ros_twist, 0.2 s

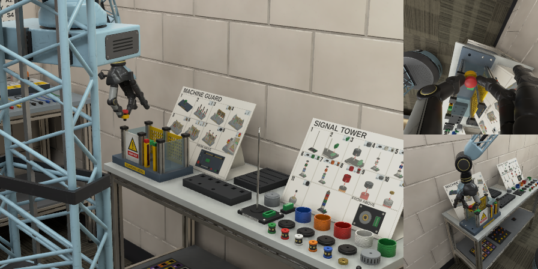R 803 385 207, 0 -11 -99, 99 -11 1, 20, tips 0 -23 175, 30 99 175, 0 21 177, -30 103 174. Camera -1179 -1018 802, 85 45 -28, 47 -88 0

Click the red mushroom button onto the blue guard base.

twist: {linear: {x: 0.006, y: 0.029, z: -0.168}, angular: {x: 0.00, y: 0.00, z: 0.00}}
gripper: {position: 0.006}
thumb: {thumb_x: 0.000, thumb_y: 0.000, thumb_z: 0.000}
index: {index_x: 0.000, index_y: 0.000, index_z: 0.000}
middle: {middle_x: 0.000, middle_y: 0.000, middle_z: 0.000}
ring: {ring_x: 0.000, ring_y: 0.000, ring_z: 0.000}
